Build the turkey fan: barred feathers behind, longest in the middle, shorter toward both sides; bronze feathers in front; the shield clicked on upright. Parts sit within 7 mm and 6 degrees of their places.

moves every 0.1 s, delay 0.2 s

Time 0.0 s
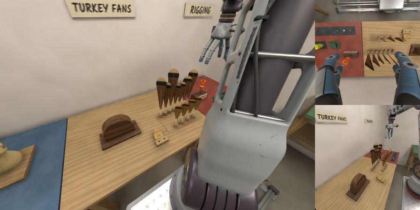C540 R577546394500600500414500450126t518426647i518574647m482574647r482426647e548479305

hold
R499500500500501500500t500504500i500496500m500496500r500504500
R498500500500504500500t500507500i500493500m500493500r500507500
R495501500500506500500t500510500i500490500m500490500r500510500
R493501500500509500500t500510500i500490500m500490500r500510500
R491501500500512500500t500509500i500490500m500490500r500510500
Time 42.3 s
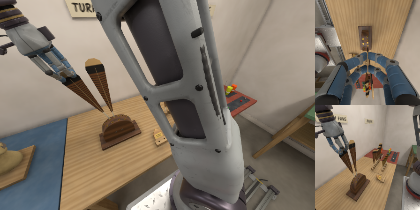C540 R421544337521597514450498587000t518495646i518506645m482506646r482495646e493481287

R501507501
R501508501
R501508501
R501507500
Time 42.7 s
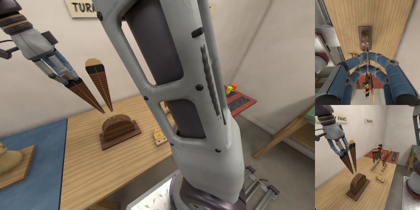C540 R422547338521597514450498587000t518495646i518506645m482506646r482495646e493481287

R501505500
R501504501
R501503501
hold
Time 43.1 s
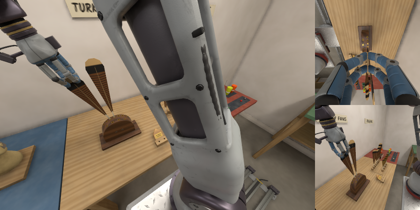C540 R422550338521597514450498587000t518495646i518506645m482505646r482495646e493481287

R501504500
hold
hold
hold
hold
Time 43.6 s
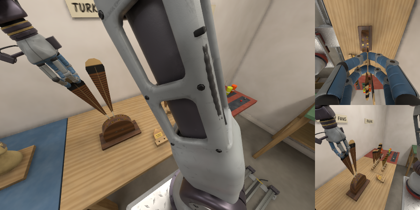C540 R422550338521597514450498587000t518495646i518506645m482505646r482495646e493481287

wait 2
R500503501500500499500t500514493i500479489m500477487r500523488
R500502501t500501500i500499500m500499500r500501500
R500502500t500499500i500501500m500501500r500499500
R501502500
R500501500t500500499i500500499m500500499r500500499
R500497500t500499499r500500499
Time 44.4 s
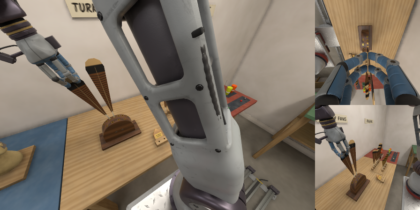C540 R422549338521597514450498586000t518494646i518508646m482507647r482493647e493481287

R498493499t500495499i500504499m500504499r500496499
R497491499t500490500i500509500m500509500r500490500
R496488498t500489501i500512501m500512500r500488500
R496485498t500493501i500508502m500508501r500492501
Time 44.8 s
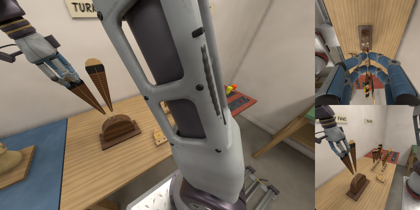C540 R422548338521597514450498587002t518491645i518509645m482509646r482491646e493481287

R496483498i500503501
R496483498
R498486498
R499491498
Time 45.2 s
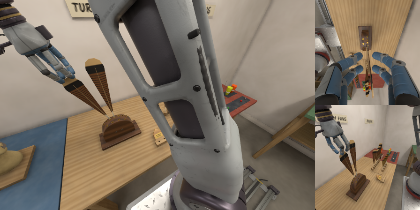C540 R420542337521597514450498587022t518481646i518520647m482519646r482481647e492482287

R499496499
hold
hold
hold
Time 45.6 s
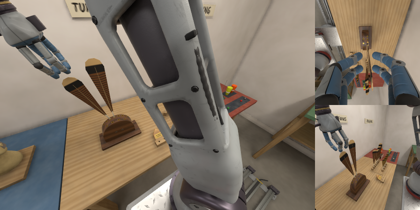C540 R419538336521597514450498586022t518481646i518519647m482519647r482481647e491482287

R501493501499500501500t500499500i500501500m500501500r500499500
R502486501498500503500
R504477502497500504500
R506472504497500505500
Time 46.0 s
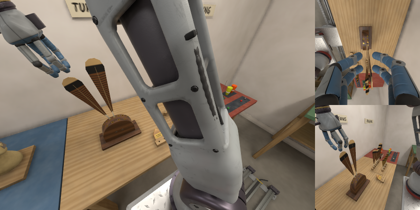C540 R420536337520597514450499586023t518481646i518519647m482519647r482480647e492482287

R515469509496501506500
R525471515496503506500
R534482520496505505500
R539495523497506504500
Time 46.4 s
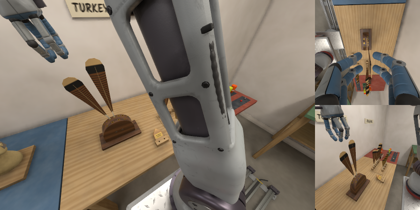C540 R424524339512599508451499587024t518480646i518520647m482520647r482480647e496480288

R541501524499506503500
R539502523499506503500
R539502522499506503500
R540502521499506503500
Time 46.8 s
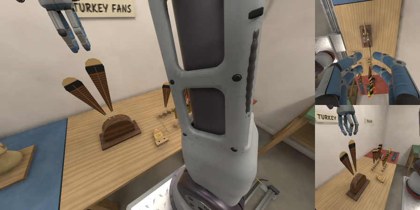C540 R440522349507600504458499591024t518480646i518520647m482520647r482480647e507476288

R541501520499506503500
R541502521499506502500
R541505520499506502500
R540509520499507502500
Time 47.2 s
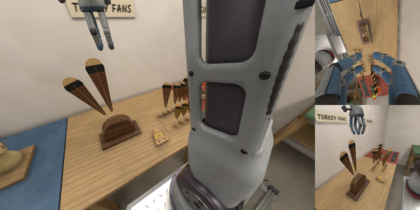C540 R457522358502600501467499594024t518480646i518520647m482520647r482480647e517474286

R539515519500508501500
R537522518500508500500
R534525518500508500500
R530528519500509500500
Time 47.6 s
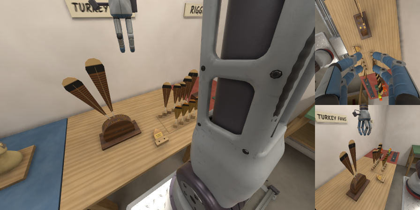C540 R475528366500600500477500597024t518480646i518520647m482520647r482480647e523473285

R529528518500509500500
R530528517501509499500
R530528516501508499500
R529528516500508500500
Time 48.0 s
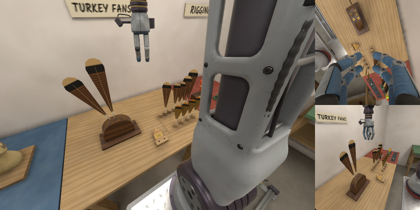C540 R488539374499600500490500600024t518480646i518520647m482520647r482480647e526473287

R529528517500509500500
R530528517501509500500
R532529518501509500500
R533529519500508499500
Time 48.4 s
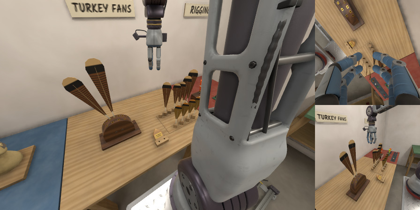C540 R501552381499600500503500600024t518480646i518520647m482520647r482480647e527474291

R530533517500507499500
R525535514501507500500t500501500i500498500m500498500r500503500
R516533509t500502500i500496499m500496499r500504499
R507529504t500509497i500487495m500487495r500514495
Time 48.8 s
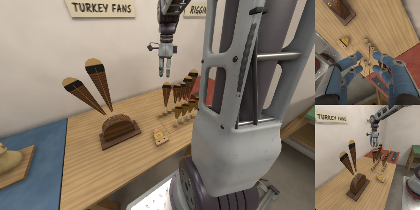C540 R514565388499600500515500599024t518480646i518520647m482520647r482480647e529475298

R502522500500500499500t500502500i500498500m500498500r500501500
R501517500t500505498i500492498m500492498r500509497
R500514500t500497502i500505503m500505503r500495503
R501513500r500496501
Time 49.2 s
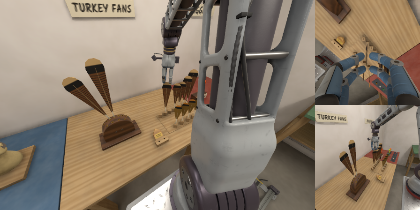C540 R517576390500600500517500599011t518485645i518513645m482513645r482487645e530477303

R501511500r500494502
R500510500
R500507500i500501500m500501500
R500505500
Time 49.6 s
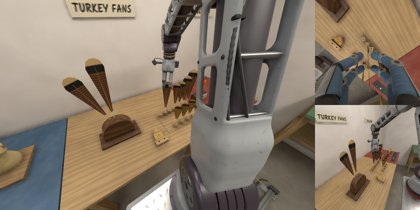C540 R518582390500600500517500599017t518483647i518516647m482516647r482484646e529478305

R500503500
hold
hold
Rt500502500i500498500m500498500r500502500
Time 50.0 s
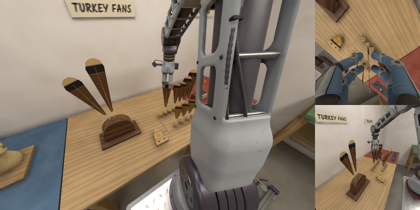C540 R518584390500600500517500599017t518483647i518517647m482517647r482483647e529478306

Rt500506500i500495500m500495500r500505500
Ri500495500m500495500
Rt500506500i500494500m500495500r500505500
Rt500506500i500494500m500494500r500505500
Rt500506500i500494500m500494500r500505500
Rt500505500i500494500m500494500r500505500
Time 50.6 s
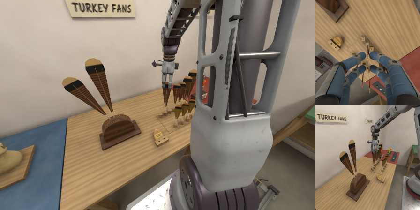C540 R518584390500600500517500599005t518490647i518511647m482512647r482489647e529478306

Rt500502499i500498499m500498499r500501499
Rt500512493i500482490m500483491r500516491
Rt500523486i500467479m500469480r500531480
Rt500529480i500459469m500461470r500539471
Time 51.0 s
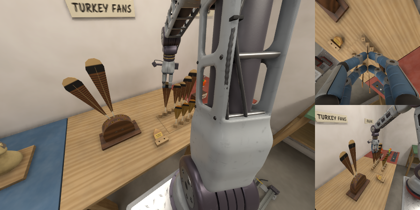C540 R518584390500600500517500599000t518493647i518508647m482507647r482492647e529478306

Rm500462471
R500498499r500537473
R500495499m500463472
R500493499
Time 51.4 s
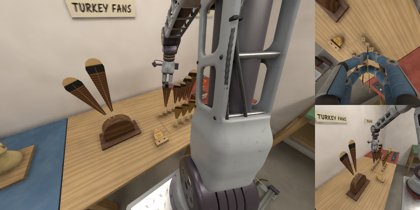C540 R518584390500600500517500599000t519496646i518507646m482505645r482494645e529478306

R500490500
R500483500
R499476500
R496469499
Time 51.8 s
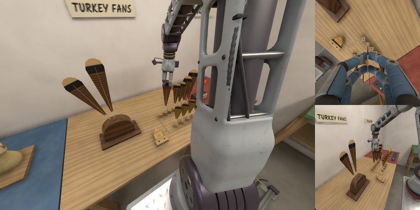C540 R518580390500600500517500599000t519496646i518507646m482505645r482494645e529478304

R492464500500498500500
R483466500500495500500
R474473501499493500500
R469478502499492500500
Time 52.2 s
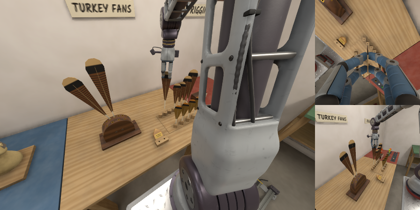C540 R515566390500600501515499599000t519496646i518507646m482505645r482494645e530476300

R468480503500491500500
R467480503500491500500
R467480503500491501500
R467481503500490501500
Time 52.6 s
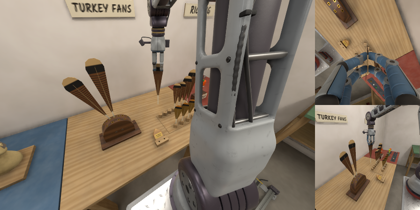C540 R502556390500600500503500600000t519496646i518507646m482505645r482494645e526476300

R466482503500490500500
R465484501500491499500
R465486498500492498500
R464488494501493498500
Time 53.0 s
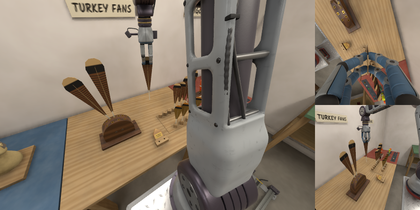C540 R487548392500600500488500599000t519496646i518507646m482505645r482494645e521478303

R462492491501493497500
R462495487502494496500
R463499486502495496500
R464500483502496495500
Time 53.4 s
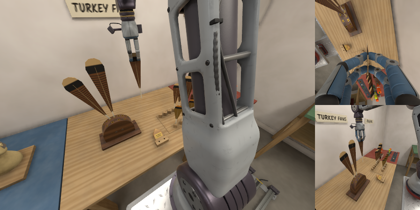C540 R471544389504600502478499598000t519496646i518507646m482505645r482494645e515480304

R465502482502496495500
R466504482502496495500
R467505483502496495500
R464505482502496494500
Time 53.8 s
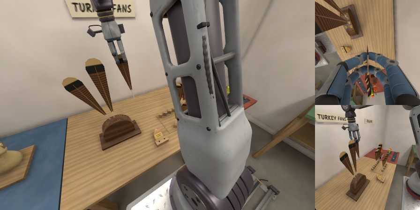C540 R456544381512599506472498596000t519496646i518507646m482505645r482494645e508481303

R462504480502497494500
R462504481503497495500
R464503482502496495500
R466503482502496494500
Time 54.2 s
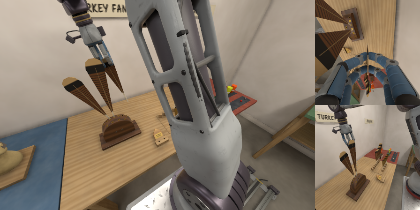C540 R441546374520597510467498594000t519496646i518507646m482505645r482494645e498484302

R466504482502496494500
R466503481502497495500
R465503481502497495500
R465504480503496494500
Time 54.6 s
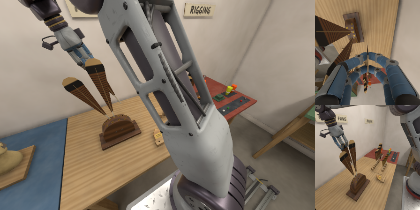C540 R426547366527595514461497592000t519496645i518507646m482505645r482494645e487489302

R466504480503496494500
R466504481502496494500i500460468r500536474
R465504481502496494500
R467504478502497495500
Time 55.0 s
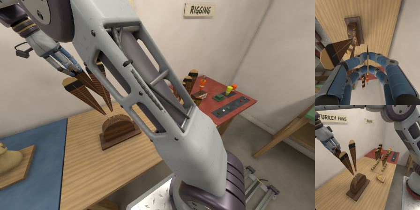C540 R412548358535592520456497590000t519496645i518507646m482505645r482494645e475496300

R472505475502497495500
R480506470502497496500
R488508464501498497500
R501506462501499498500
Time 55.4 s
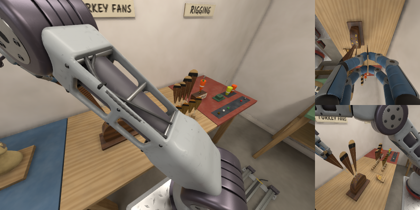C540 R399550348541588524451499587000t519496646i518506646m482505645r482494645e461507298

R510507465
R514505470
R512508477
R510510488
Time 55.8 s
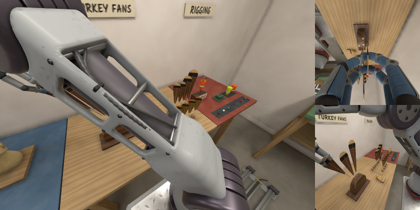C540 R400553333542587526450498586000t519496646i518506646m482505645r482494645e462502289

R507510497
R504507502
hold
hold
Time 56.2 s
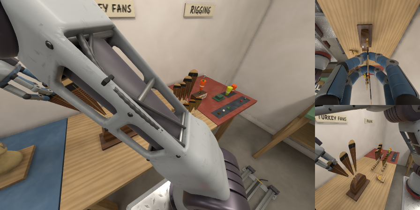C540 R404557328542587526450499586000t519496646i518506646m482505645r482494645e468497285

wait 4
R500501500
R500502500
R500503501
R500504502
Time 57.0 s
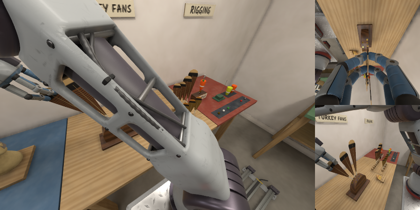C540 R404558328542587526450499586000t519496646i518506646m482505645r482494645e468497286

R500504502
R500503501
R500502500
hold
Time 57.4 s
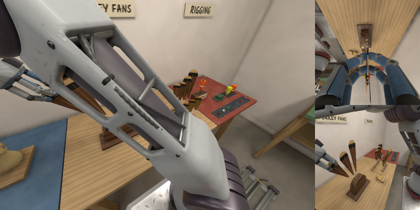C540 R404559329542587526450499586000t519496646i518506646m482505645r482494645e468497286

hold
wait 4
R501500500
R502500501
hold
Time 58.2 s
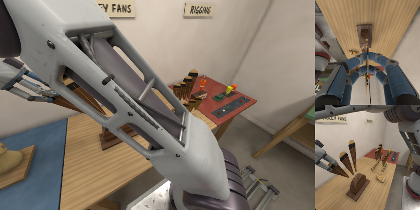C540 R404560329542587526450499586000t519496646i518506646m482505645r482494645e468497286

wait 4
Ri500460468m500463473r500536475
hold
hold
R500501499
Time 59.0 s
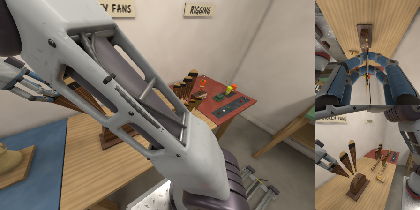C540 R404560329542587526450499586000t519496646i518506646m482505645r482494645e468496286

R501501499
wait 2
R500501501
R501501501
R501502501
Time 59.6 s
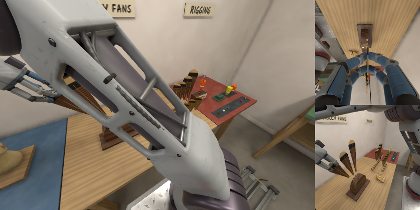C540 R405560329542587526450499586000t519496646i518506646m482505645r482494645e468496286

R501502500
hold
hold
R501501500
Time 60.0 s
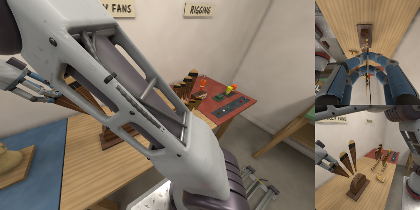C540 R405561329542587526450499586000t519496646i518506646m482505645r482494645e468496286

R501502500
R501502500
R501502501
hold
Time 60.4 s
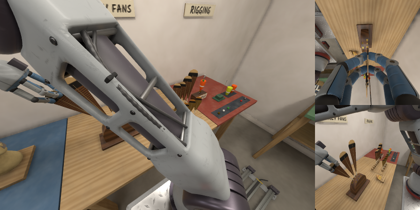C540 R405561329542587526450499586000t519496646i518506646m482505645r482494645e469496286

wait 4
R500501500
hold
R502503501
R503504502
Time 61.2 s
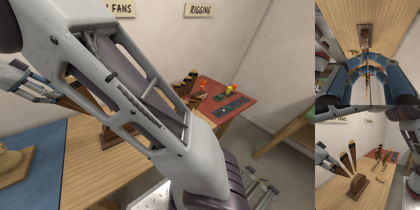C540 R405562330542587526450499586000t519496646i518506646m482505645r482494645e469496286

R503505502
R503505502
R503506502
R503506502
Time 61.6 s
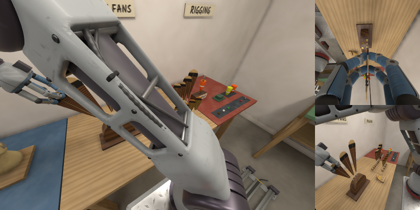C540 R406563330542587526450499586000t519496646i518506646m482505645r482494645e469495286

R503505502
R503504502
R502504501
R501504501
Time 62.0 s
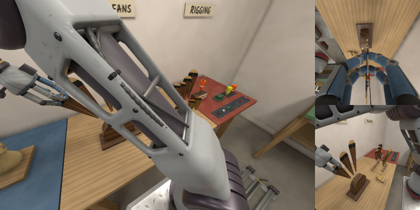C540 R408566331542587526450499586000t519496645i518506646m482505645r482494645e470495287

R501503501r500535476
R501502501
hold
R501502500
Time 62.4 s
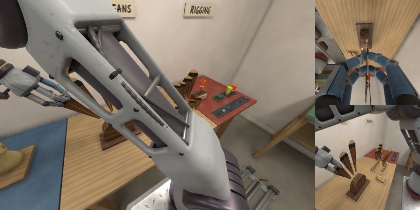C540 R408567331542587526450499586000t519496645i518506646m482505645r482494645e470495287

hold
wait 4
R500500501t500515492i500477487m500479489r500519490
R500499501t500501500i500499500m500499500r500501500
Rt500499500i500501500m500501500r500499500
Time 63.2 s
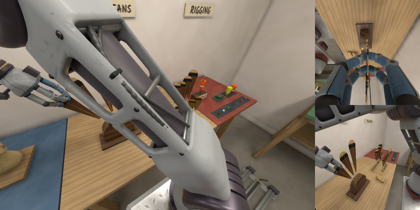C540 R408567331542587526450499586000t519496645i518506646m482505645r482494645e470495287

R500500500
R499499499t500500499i500500499m500500499r500500499
R499497498t500499499m500500499r500500499
R497494498t500495499i500504499m500504499r500496499
